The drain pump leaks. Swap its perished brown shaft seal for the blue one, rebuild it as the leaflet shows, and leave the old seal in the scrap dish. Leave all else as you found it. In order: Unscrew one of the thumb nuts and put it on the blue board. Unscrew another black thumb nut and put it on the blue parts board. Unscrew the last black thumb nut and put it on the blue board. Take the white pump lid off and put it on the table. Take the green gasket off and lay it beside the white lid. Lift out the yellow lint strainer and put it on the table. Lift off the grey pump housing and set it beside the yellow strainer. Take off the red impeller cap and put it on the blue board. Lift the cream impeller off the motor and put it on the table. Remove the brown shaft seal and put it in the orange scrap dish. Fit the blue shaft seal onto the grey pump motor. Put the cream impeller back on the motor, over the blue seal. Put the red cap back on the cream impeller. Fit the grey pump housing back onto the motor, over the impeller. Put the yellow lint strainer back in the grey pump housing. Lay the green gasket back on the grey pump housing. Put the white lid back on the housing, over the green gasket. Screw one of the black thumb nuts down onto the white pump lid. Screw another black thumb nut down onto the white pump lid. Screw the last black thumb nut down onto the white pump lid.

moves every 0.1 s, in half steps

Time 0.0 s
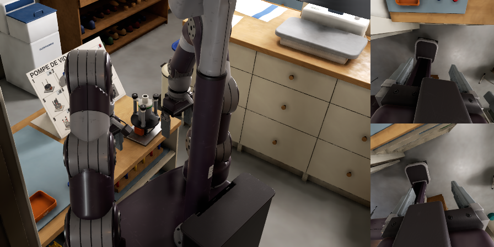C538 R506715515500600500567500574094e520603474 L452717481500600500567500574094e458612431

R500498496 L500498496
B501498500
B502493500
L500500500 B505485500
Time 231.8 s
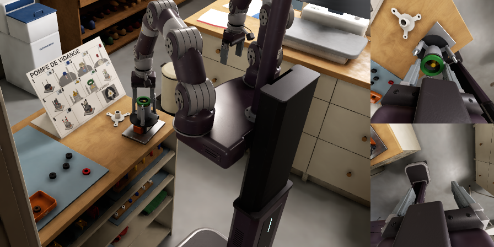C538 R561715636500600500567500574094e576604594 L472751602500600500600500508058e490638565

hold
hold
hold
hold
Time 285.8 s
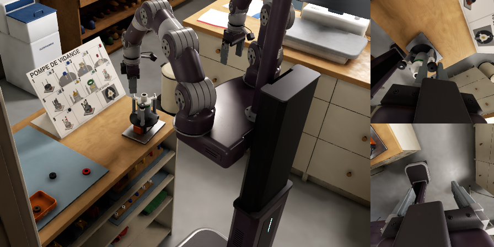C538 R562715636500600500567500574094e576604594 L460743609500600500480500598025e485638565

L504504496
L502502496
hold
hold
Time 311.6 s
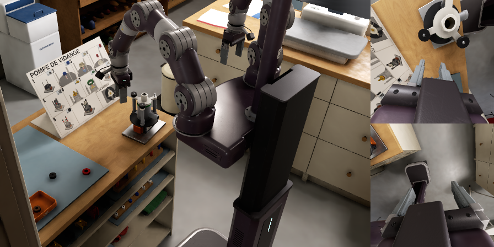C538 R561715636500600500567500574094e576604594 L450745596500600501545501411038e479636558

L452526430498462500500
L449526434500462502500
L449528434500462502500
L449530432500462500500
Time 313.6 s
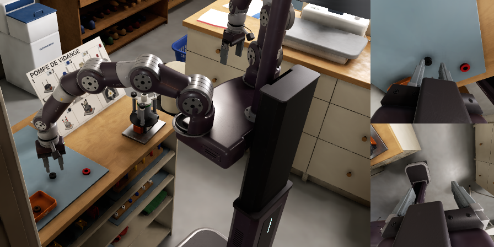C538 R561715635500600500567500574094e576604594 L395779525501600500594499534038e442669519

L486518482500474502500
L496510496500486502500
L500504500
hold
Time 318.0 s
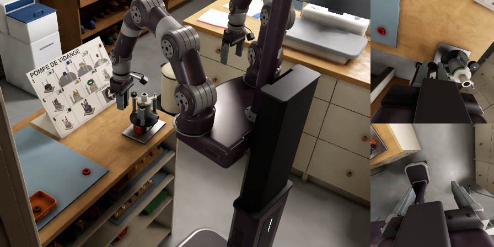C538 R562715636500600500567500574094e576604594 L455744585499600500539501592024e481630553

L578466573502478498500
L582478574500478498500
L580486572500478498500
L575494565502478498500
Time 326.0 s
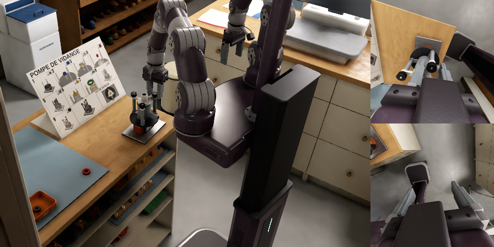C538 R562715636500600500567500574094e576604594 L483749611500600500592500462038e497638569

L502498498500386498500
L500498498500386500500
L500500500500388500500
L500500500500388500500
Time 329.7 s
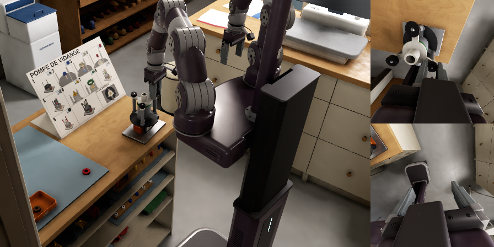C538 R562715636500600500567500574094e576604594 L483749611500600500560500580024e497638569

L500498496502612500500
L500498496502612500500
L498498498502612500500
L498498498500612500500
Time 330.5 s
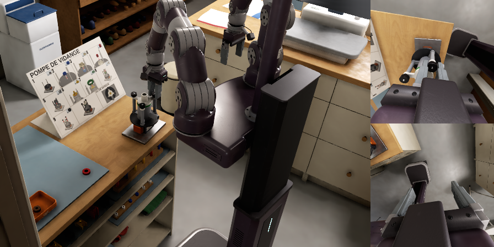C538 R562715636500600500567500574094e576604594 L483749611500600500581500441024e497638569

L500500498502612500500
L500500498502612500500
L500500498502614500500
L502500498502614500500
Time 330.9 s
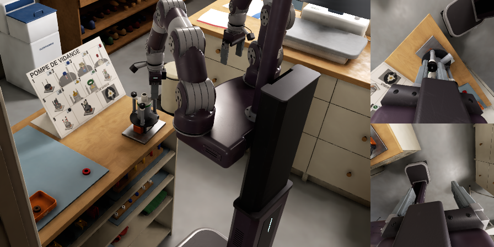C538 R562715636500600500567500574094e576604594 L483749611500600500501500400024e497638569

L502500498502612500500
L502500500502612500500
L502498500502612500500
L502498498502606500514
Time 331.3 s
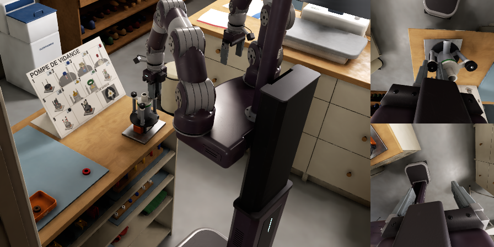C538 R562715636500600500567500574094e576604594 L483749611500600500434500425024e497639569

L502498498502566500500
L502498498502524500500
L500498498500504500500
L500498498500492500500
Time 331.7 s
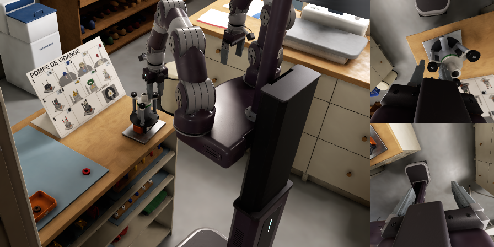C538 R562715636500600500567500574094e576604594 L483749611500600500415500447038e497638569

L500498498500454500500
L500500496500412500500
L500500496500392500500
L500498496500388500500
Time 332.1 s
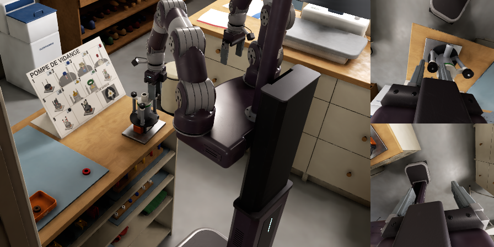C538 R562715636500600500567500574094e576604594 L483750611500600500463500407038e497639569

L500498496500386500500
L500498496500386500500
L498498496500388500500
L498498496500388500500
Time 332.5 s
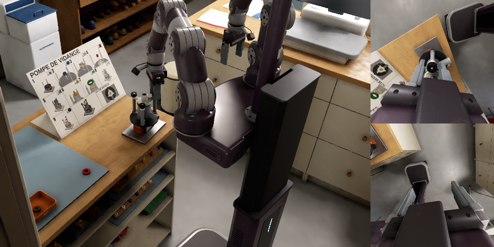C538 R562715636500600500567500574094e576604594 L483749611500600500544500410038e497638569

L500498496500388500500
L500498498500388500500
L500498498500388500500
L500498498500388500500
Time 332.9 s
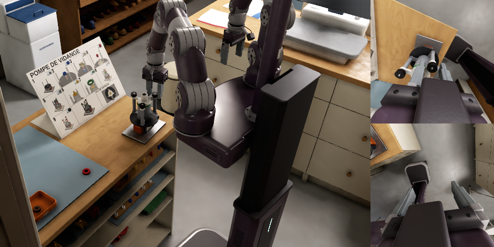C538 R562715636500600500567500574094e576604594 L483749611500600500596500471038e497638569

L500498496500388500500
L500498496500386500500
L500498496500386500500
L500498498500388500500
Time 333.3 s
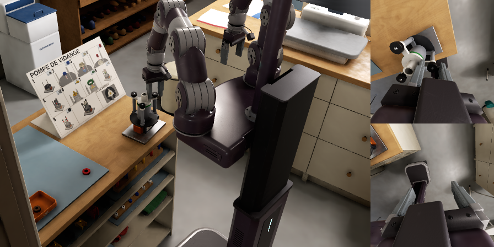C538 R562715636500600500567500574094e576604594 L483749611500600500586500552038e497638569

L500498498502388500500
L500498496502388500500
L500498496500388498500
L500498498500388498500
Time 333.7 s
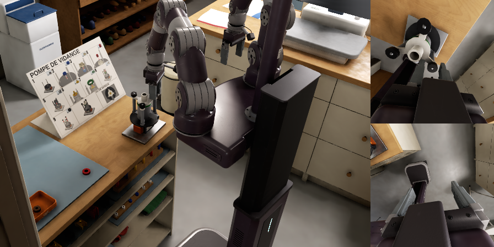C538 R562715636500600500567500574094e576604594 L483749611500600500520500598038e497638569

L500500498500388500500
L500500496500388500500
L502498496500388500500
L500496496500386500500
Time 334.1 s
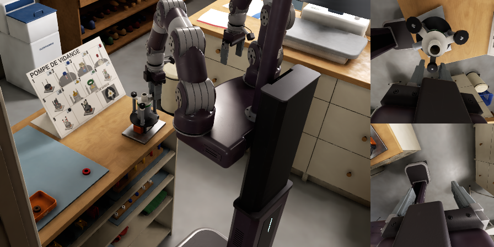C538 R562715636500600500567500574094e576604594 L483750611500600500450500587038e497638569

L500496498500386500500
L500498498502388500500
L500498498500388500500
L500498498500396500500
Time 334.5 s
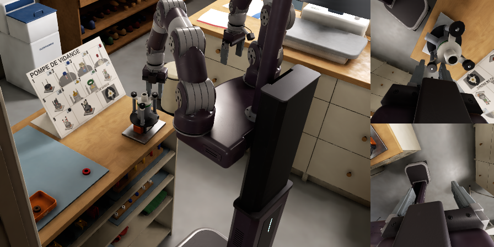C538 R562715636500600500567500574094e576604594 L483749611501600500402500521038e497638569

L500498498500434500500
L500500496500476500500
hold
L500498498500500500462
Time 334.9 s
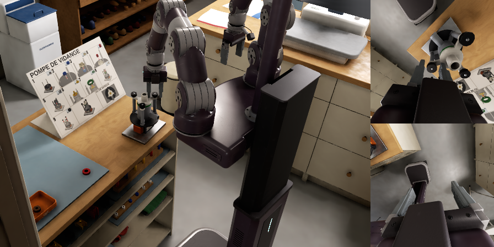C538 R562715636500600500567500574094e576604594 L483749611501600500400501492038e497638569

hold
hold
hold
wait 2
L500498498502546502500
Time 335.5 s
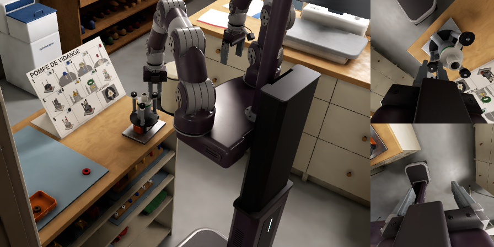C538 R562715636500600500567500574094e576604594 L483749611501600500400501495024e497638569

L500498498502592502500
L502498496502612500500
L502498496502612500500
L502498496500612500500
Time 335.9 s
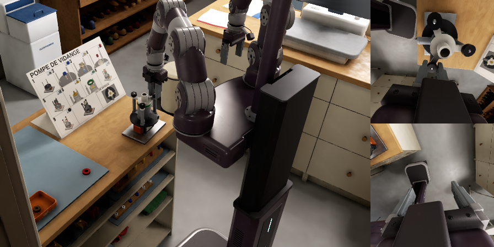C538 R561715636500600500567500574094e576604594 L483749611500600500421500561024e497638569

L502498496500614500500
L502498496502614500500
L502498496502612500500
L502498496502612500500
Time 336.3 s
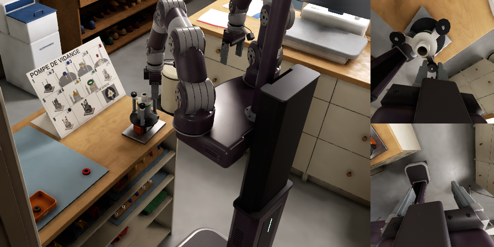C538 R561715636500600500567500574094e576604594 L483749611500600500502500600024e497638569

L502500496502612500500
L502500496502612500500
L502500496502612500500
L500500496500614500500
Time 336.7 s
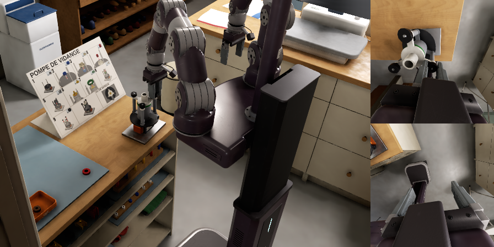C538 R562715636500600500567500574094e576604594 L483749611500600500568500574024e497638569

L500500496500614500500
L500500496500612500500
L500500496500612500500
L502500496500612500500
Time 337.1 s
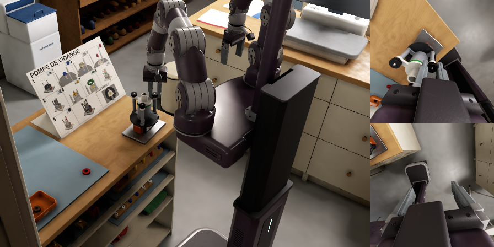C538 R562715636500600500567500574094e576604594 L483749611500600500599500489024e497638569

L502500496500612500500
L502500496500612500500
L502500496500612500500
L502500496500612500500
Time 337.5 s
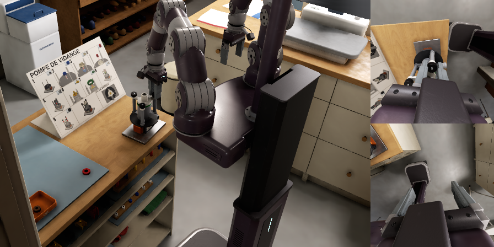C538 R562715636500600500567500574094e576604594 L483750611500600500559500419024e497638569

L502498496500614500500
L502498496502614500500
L502498496502612500500
L500498496502612500500
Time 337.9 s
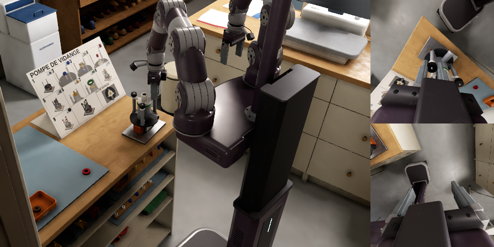C538 R561715636500600500567500574094e576604594 L483750611500600500480500402024e497638569

L500498498502612500500
L500498498502612500500
L500498498502606500515
L500498498502568500514
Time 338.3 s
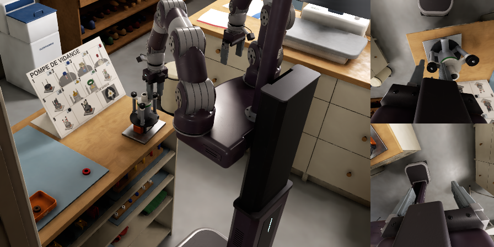C538 R562715636500600500567500574094e576604594 L483750611500600500421500438039e497639569

hold
hold
L500500496500492500500
L500500496500454500500
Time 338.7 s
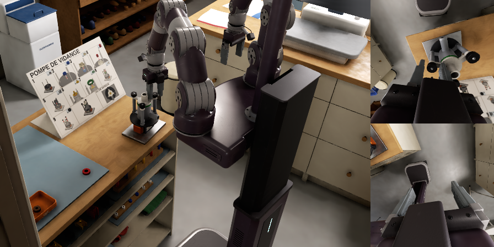C538 R562715636500600500567500574094e576604594 L483750611500600500418500442038e497638569

L500500498500412500500
L500498498500392500500
L500498498500388500500
L500498498500386500500
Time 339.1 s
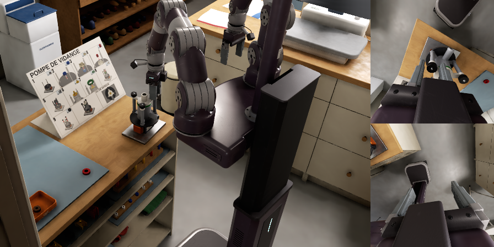C538 R562715636500600500567500574094e576604594 L483750611500600500483500402038e497639569

L500498498500386500500
L500498496500388500500
L500498496500388500500
L500498496500388500500
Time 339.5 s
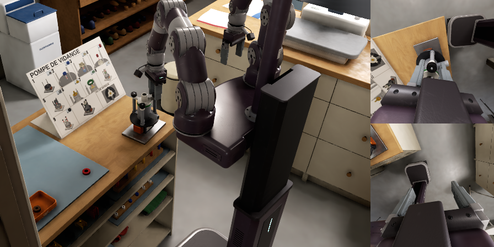C538 R562715636500600500567500574094e576604594 L483750611500600500561500421038e497639569

L500498498500388500500
L500498498500388500500
L500498498500388500500
L500498498500386500500
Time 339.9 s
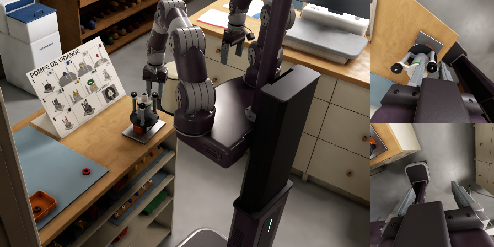C538 R562715636500600500567500574094e576604594 L483750611500600500600500492038e497639569

L500498498500386500500
L500498496502388500500
L500498496502388500500
L502498496500388498500
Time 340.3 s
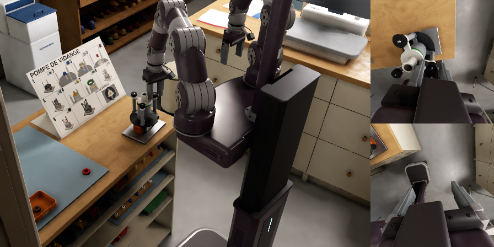C538 R562715636500600500567500574094e576604594 L483750611500600500573500568038e498638569

L502498498500388498500
L500498498500388500500
L500498498500386500500
L500498496500388500500
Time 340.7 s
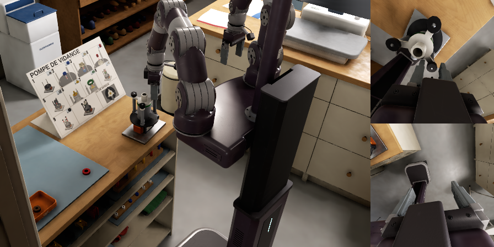C538 R562715636500600500567500574094e576604594 L483750611500600500499500600038e497639569

L500500496500388500500
L500500496502388500500
L500498498502388500500
L500498498500386500500
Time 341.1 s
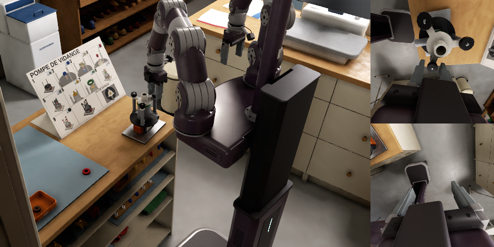C538 R562715636500600500567500574094e576604594 L483750611500600500433500574038e497638569

L500498498500386500500
L500498496500388500500
L500498496500396500500
L500498496500434500500
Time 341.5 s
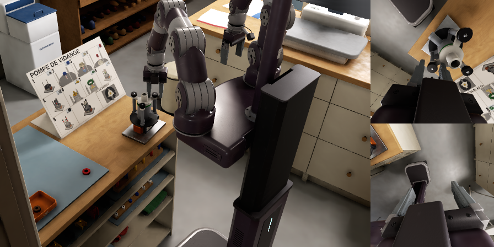C538 R562715636500600500567500574094e576604594 L483750611500600500400500496038e497639569

L500498496500476500500
hold
L500498498500500500462
hold
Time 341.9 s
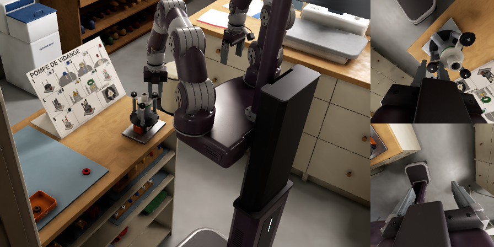C538 R562715636500600500567500574094e576604594 L483750611500600500400500491030e497639569

hold
hold
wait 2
L500498498502546500500
L500500498502592500500
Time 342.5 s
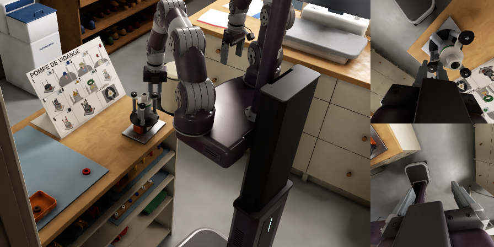C538 R562715636500600500567500574094e576604594 L483750611500600500400500504025e497639569

L500498498502612500500
L500498498502612500500
L500498498502612500500
L500498498502612500500
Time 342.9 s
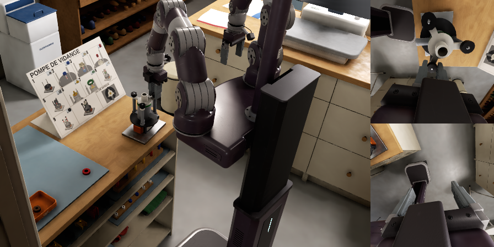C538 R562715636500600500567500574094e576604594 L483750611500600500435500576025e497639569

L500498498502612500500
L500498498502614500500
L500498498502614500500
L500498498502612500500
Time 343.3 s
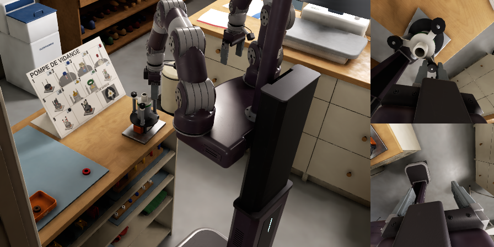C538 R562715636500600500567500574094e576604594 L483750611500600500502500600025e497639569

L500498498502612500500
L500500498502612500500
L500498498502612500500
L500498498502612500500
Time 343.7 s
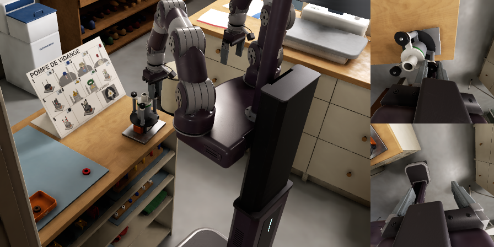C538 R562715636500600500567500574094e576604594 L483750611500600500575500566025e497639569

L502498498500612500500
L502498498500614500500
L502498496500612500500
L502498496500612500500
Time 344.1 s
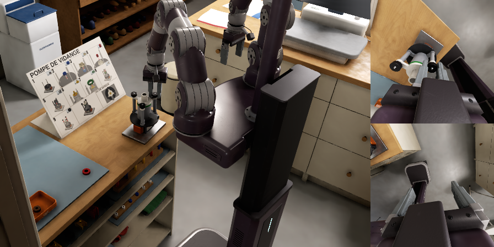C538 R561715636500600500567500574094e576604594 L483750611500600500598500480025e498639569

L502498496500612500500
L502498498500614500500
L502498498500614500500
L500498496500614500500
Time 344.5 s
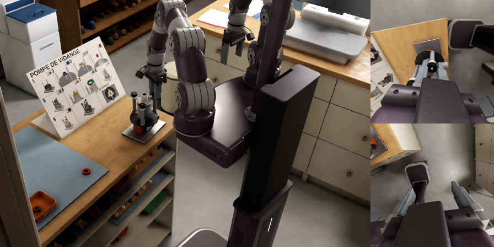C538 R562715636500600500567500574094e576604594 L483750611500600500552500415025e497639569

L500498496500614500500
L500500496500606500515
L500500496500570500514
L500498498502528500500
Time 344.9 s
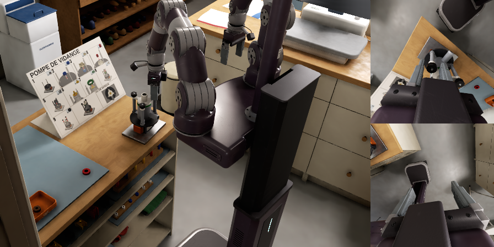C538 R562715636500600500567500574094e576604594 L483750611500600500485500401038e497639569

L500498498502506500500
hold
hold
hold
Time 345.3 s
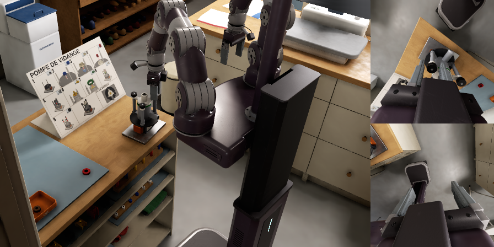C538 R562715636500600500567500574094e576604594 L483750611500600500482500402038e497639569

L503474494
L505448491
L507428471
L512422449500500500540
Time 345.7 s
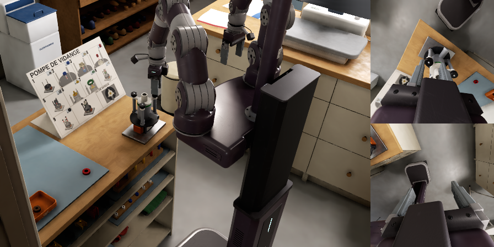C538 R562715636500600500567500574094e576604594 L484741609500600501483501402038e499631564

L517426436498500500540
L522434430498500500540
L522442432498500500519
L519452440
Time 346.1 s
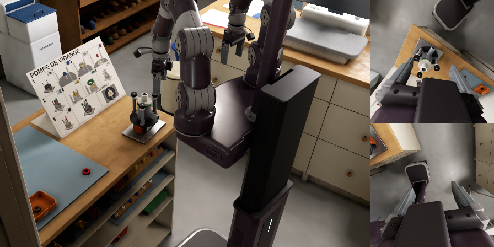C538 R562715636500600500567500574094e576604594 L488727595499600501483501402094e503617551

L513466457
L507480475
L501490488
L501496494
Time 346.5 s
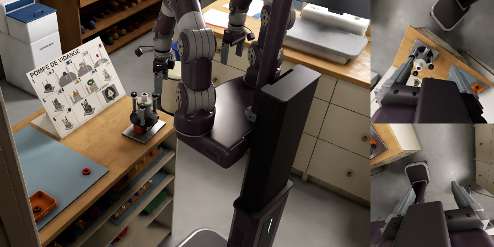C538 R562715636500600500567500574094e576604594 L490722589500600500483500402094e505613545

hold
hold
hold
hold
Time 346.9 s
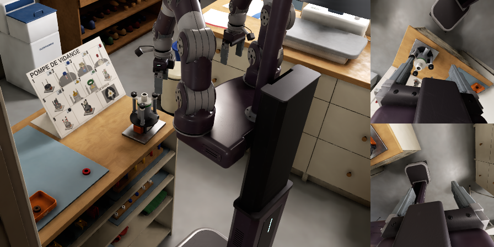C538 R562715636500600500567500574094e576604594 L490722589500600500483500402094e505613545

hold
hold
hold
hold
